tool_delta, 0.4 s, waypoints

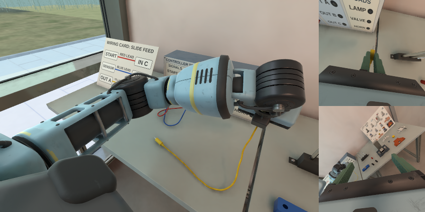R 328 12 -328, 61 42 67, 53 42 -74, 110. L 293 296 335, 41 79 46, 76 -1 -65, 11. Base. Head 45 36. Camera 424, 0 59 81, 100 0 0

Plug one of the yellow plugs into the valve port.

R500500500 L525477566506501493489 B500500500
